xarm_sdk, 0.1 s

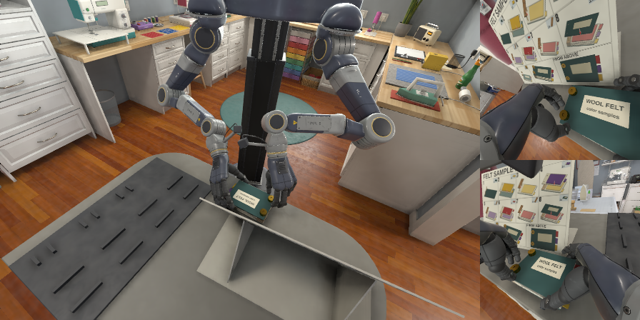R 435 -28 27, 22 66 -72, 97 -25 7, 96, tips 21 -9 124, 21 112 120, 1 102 124, -14 114 117, -28 111 98. L 446 82 44, 0 0 -100, -91 -42 0, 35, tips 15 -22 125, 24 -72 125, 7 -72 125, -9 -40 66, -22 -39 59. Base. Camera 883 -4 597, -73 -5 -69, -14 99 7
right.set_servo_cartesian([435.0, -27.5, 26.5, 174.5, -43.9, 79.5])
right.set_gripper_position(850)
right.move_thumb(21.0, -8.5, 123.7)
right.move_index(20.8, 112.4, 120.3)
right.move_middle(0.9, 101.9, 123.7)
right.move_ring(-13.8, 114.3, 117.4)
right.move_little(-28.5, 111.1, 97.5)
left.set_servo_cartesian([446.5, 82.0, 43.8, -179.9, 0.0, -65.0])
left.set_gripper_position(311)
left.move_thumb(14.9, -21.6, 124.5)
left.move_index(23.9, -71.8, 125.1)
left.move_middle(6.6, -71.7, 125.0)
left.move_ring(-9.5, -39.7, 65.9)
left.move_little(-21.8, -39.0, 59.4)
base.move(0.0, 0.0, 0.0)

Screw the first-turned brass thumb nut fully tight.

right.set_servo_cartesian([435.2, -27.3, 26.2, 174.2, -43.9, 79.7])
right.set_gripper_position(762)
right.move_thumb(17.9, 0.3, 125.5)
right.move_index(20.7, 113.1, 119.7)
right.move_middle(1.8, 92.3, 124.7)
right.move_ring(-12.4, 114.2, 118.1)
right.move_little(-28.4, 111.2, 98.0)
left.set_servo_cartesian([448.2, 82.2, 42.4, -179.9, 0.0, -65.0])
left.set_gripper_position(101)
left.move_thumb(14.9, -34.7, 124.5)
left.move_index(23.9, -60.2, 125.2)
left.move_middle(6.6, -59.1, 125.1)
left.move_ring(-9.6, -39.8, 66.0)
left.move_little(-21.2, -39.1, 59.3)
base.move(0.0, -0.2, 0.0)
